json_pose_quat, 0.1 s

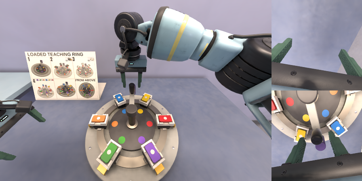R 534 18 204, 0 0 -100, -1 100 0, 54. L 344 370 130, 0 0 -100, -100 0 0, 110. Base. Head 0 41. Camera 215 0 448, 75 0 -66, 0 -100 0
{"right": {"position": [0.534, 0.018, 0.204], "rotation": [0.002, 0.004, -1.000, -0.001], "gripper": 0.054}, "left": {"position": [0.344, 0.370, 0.130], "rotation": [0.000, 0.709, -0.706, 0.000], "gripper": 0.110}, "base": [0.000, 0.000, 0.000], "head": [0.001, 0.722]}

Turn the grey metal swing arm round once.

{"right": {"position": [0.534, 0.018, 0.189]}, "head": [0.003, 0.722]}
